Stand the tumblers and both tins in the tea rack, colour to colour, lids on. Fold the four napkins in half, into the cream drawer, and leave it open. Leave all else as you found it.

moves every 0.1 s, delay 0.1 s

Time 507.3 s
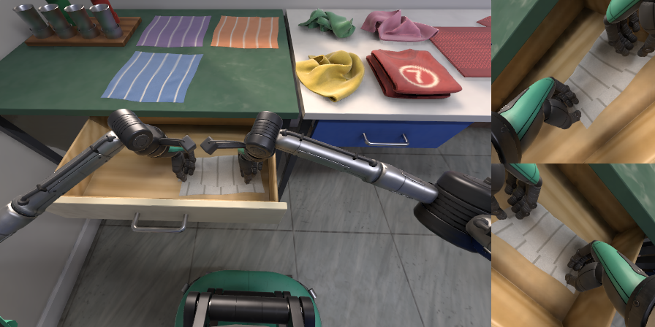C559 R500621313499594466484534593011t515535623i521559625m504561625r487562622l472564610e583572272 L457621315498594465474466410013t515468624i521440625m504439625r487438621l472436609e392574249

R500500500
Rt500498500i500501500
hold
hold
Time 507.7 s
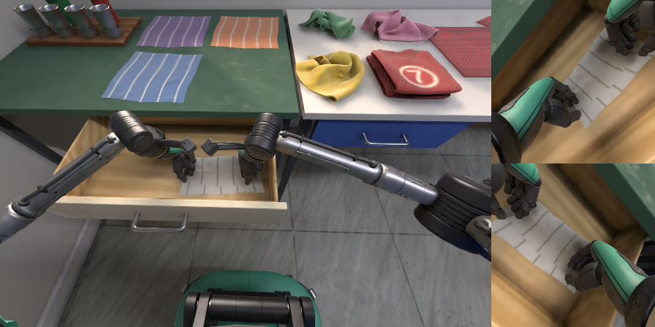C559 R500622313499594466484533593015t515532624i521562625m504562625r487562622l472564610e583573272 L457621315498594466474466409014t515468625i521439625m504438625r487438621l472436609e392574249

L500500500
R500500499
L500501500
R500501499
R500501500 L500501499
hold
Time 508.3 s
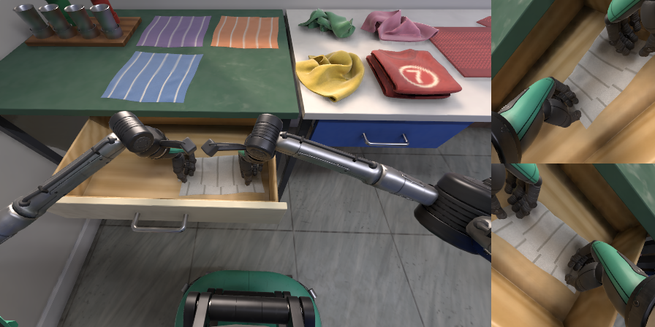C559 R500622313499594466484533593015t515532624i521562625m504562625r487562622l472564610e583573272 L457621315498594465474466409014t515468625i521439625m504438625r487438621l472436609e392574249

R500500500 L500501499
R500500499
hold
hold
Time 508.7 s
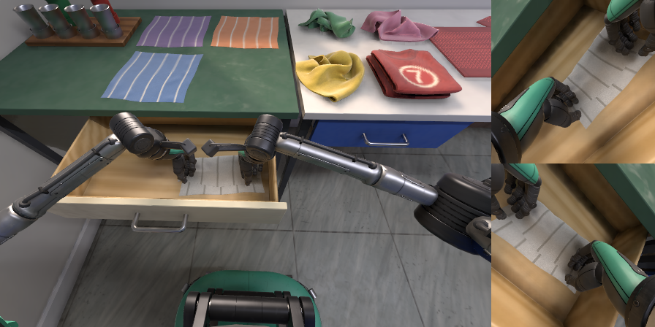C559 R500623313499594466484533593015t515532624i521562625m504562625r487562622l472564610e583573272 L457622315498594466474466409014t515468625i521439625m504438625r487438621l472436609e392575248

hold
R500500500
L500500500
R500501500
L500501499
R500501499
hold
L500500500
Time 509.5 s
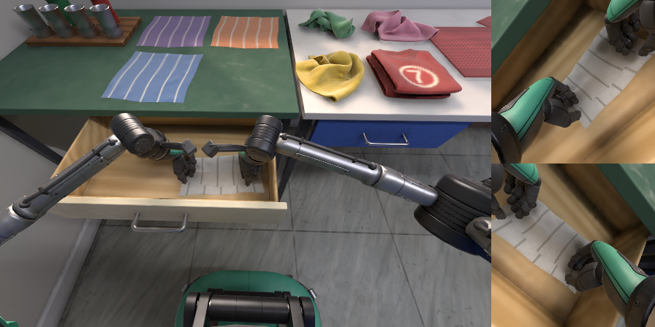C559 R500623313499594466484533593015t515532624i521562625m504562625r487562622l472564610e583573272 L457622315498594466474466409014t515468625i521439625m504438625r487438621l472436609e392575248

R500500500 L500501500
R500501500
R500501499 L500501499
R500501499
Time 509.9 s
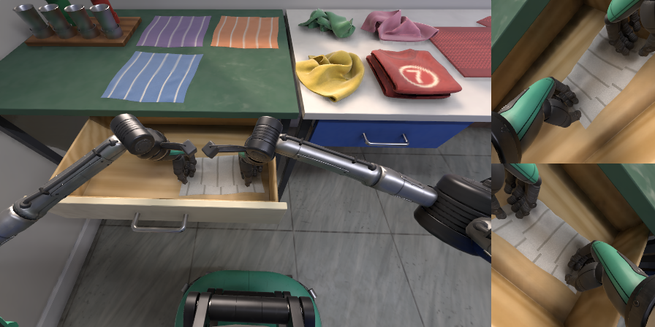C559 R500623313499594466484533593015t515532624i521562625m504562625r487562622l472564610e583573272 L457623315498594466474466409014t515468625i521439625m504438625r487438621l472436609e392575248

L500501499
hold
hold
hold
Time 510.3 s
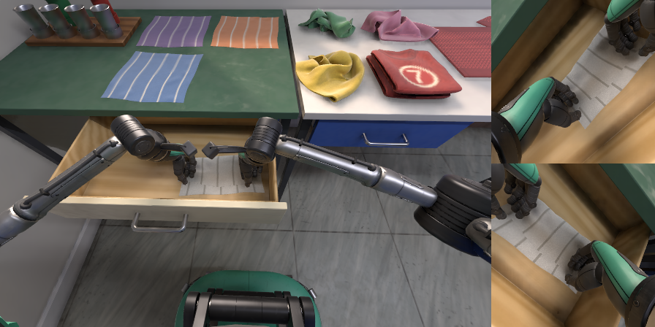C559 R500624312499594466484533593015t515532624i521562625m504562625r487562622l472564610e583573272 L457623314498594466474466409014t515468625i521439625m504438625r487438621l472436609e392575248

hold
R500501500 L500500500
R500502500 L500501500
R500502500 L500502500
R500501500 L500502499
R500501500
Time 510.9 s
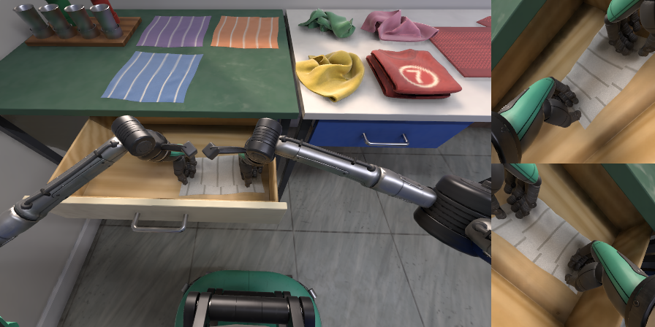C559 R500624313499594466484533593015t515532624i521562625m504562625r487562622l472564610e583573271 L457624314498594465474466409014t515468625i521439625m504438625r487438621l472436609e392575248

R500501500 L500501499
R500501499 L500502500
R500501499 L500503500
R500501499
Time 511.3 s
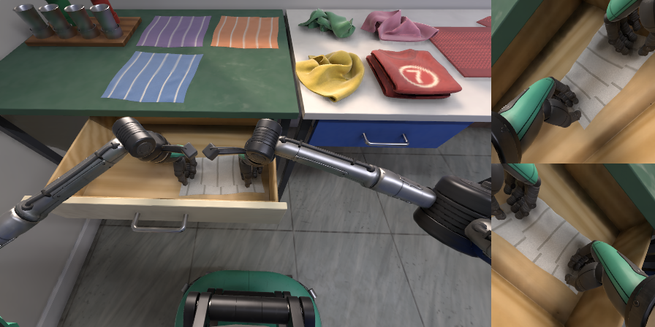C559 R500625312499594466484533593015t515532624i521562625m504562625r487562622l472564610e583574271 L456625314498594465474466409014t515468625i521439625m504438625r487438621l472436609e392575247

R500502500 L500501500
R500502500 L500502500
R500502500 Lm500500501
R500499500 L500499500
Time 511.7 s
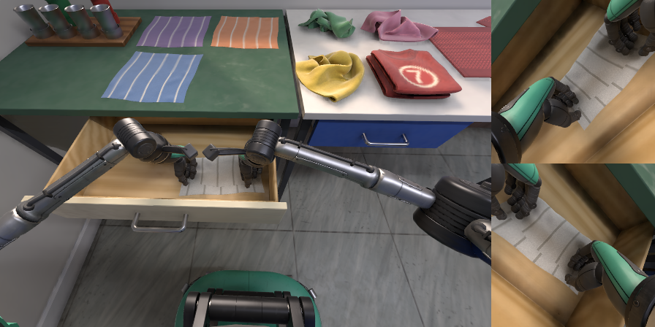C559 R500625313499594466484533593015t515532624i521561625m504561625r487562622l472564610e583574271 L457625315498594466474466409013t515468625i521439625m504439624r487438621l472436609e392575248

Li500499500
Rm500501501
hold
Lm500498501
hold
R500500499 L500500498
R501501497 L501500495
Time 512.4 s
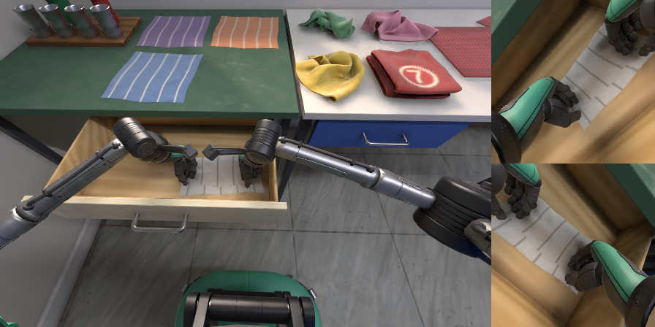C559 R500625313499594466484533593015t515532624i521561625m504562625r487562622l472564610e583574271 L457625314498594466474466409014t515468625i521439625m504439625r487438621l472436609e392575248

R501501496 L501500493m500498500
R501501496 L501499493
R501500496 L501499494
R501500496 L501499494
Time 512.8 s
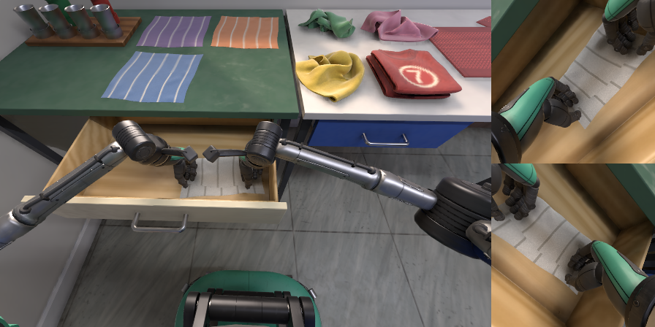C559 R500625312499594466484533593015t515532624i521561625m504561625r487562622l472564610e584574271 L457625312498594466474466409014t515468625i521439625m504438625r487438621l472436609e391575246

R501500496 L501499494m500501500
R501499496 L501499493
R501499496 L501500493
R501499497 L501500493
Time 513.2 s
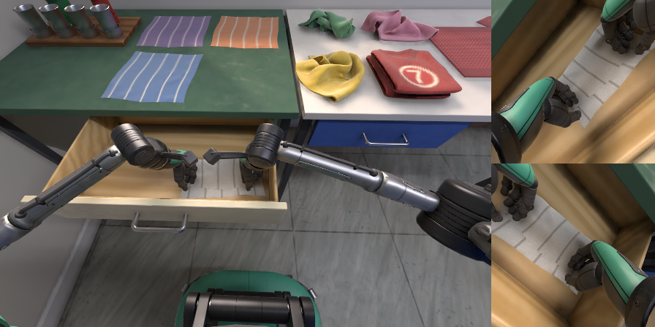C559 R500625310499594466484533593015t515532624i521562625m504562625r487562622l472564610e585574270 L457624309498594466474466409014t515468625i521439625m504438625r487438621l472436609e390574245

R501500497 L501501493
R502500497 L502500492
R501500497 L501500494
R501500498
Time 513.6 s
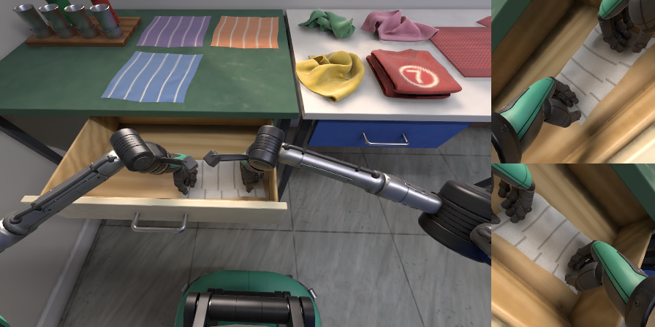C559 R501625309499594466484533593015t515532624i521562625m504562625r487562622l472564610e585574270 L458625307498594466474466409014t515468625i521439625m504438625r487438621l472436609e389574243

hold
hold
Rm500499500
hold
R500497499 L500497500
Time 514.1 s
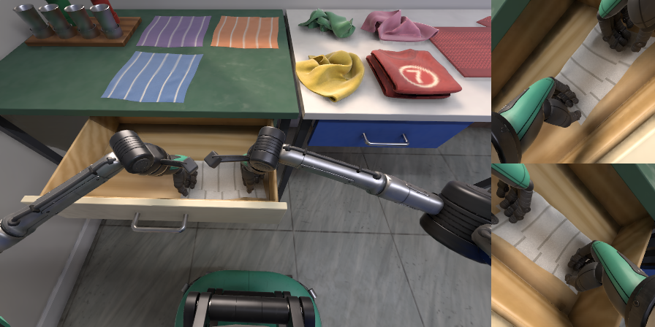C559 R501625308499594466484533593015t515532624i521562625m504561625r487562622l472564610e586574269 L458625306498594466474466409014t515468625i521439625m504438625r487438621l472436609e389574243

R500493499 L500493501500499500500
R499489501m500501500 L500489502
R498486503 L499488503
R498485504 L497489506
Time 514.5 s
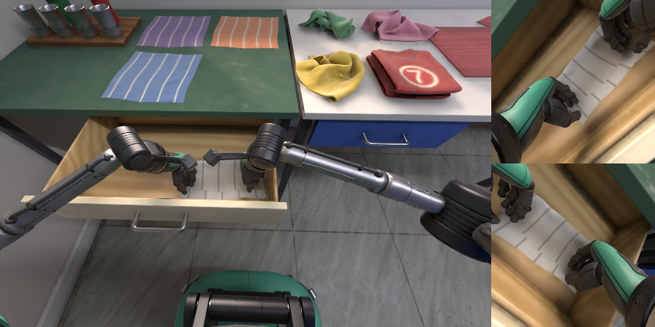C559 R501622308499594466484533593015t515532624i521562625m504561625r487562622l472564610e586574270 L458622307499594466475466409014t515468625i521439625m504438625r487438621l472436609e389573244

R497486505 L495490508
R496487507 L495491510
R495487508 L494492510
R496489507 L495493509
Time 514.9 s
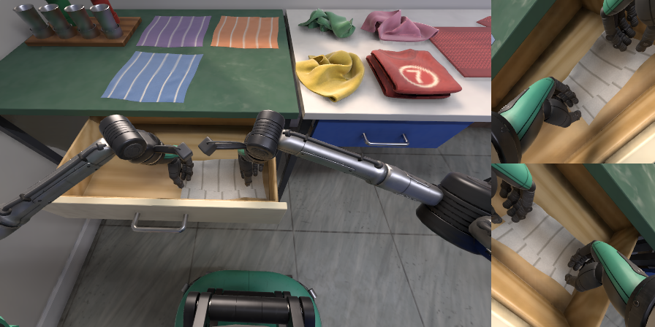C559 R500617311499594466484533593015t515532624i521562625m504562625r487562622l472564610e584572272 L456618310499594466475466409014t515468625i521439625m504438625r487438621l472436609e389572246

R497491505 L496495507
L498496504
hold
hold
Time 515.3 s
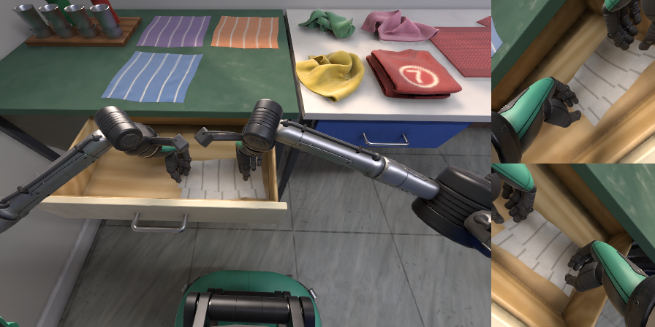C559 R499614313499594466484533593015t515532624i521562625m504562625r487562622l472564610e582571274 L455616313499594465475466409014t515468625i521439625m504438625r487438621l472436609e389572247

L500500500
hold
R501499500 L499501499
R501498500 L497502498500501501500
R501497500 L495503498501501503500
R501497500 L494504498501501504500
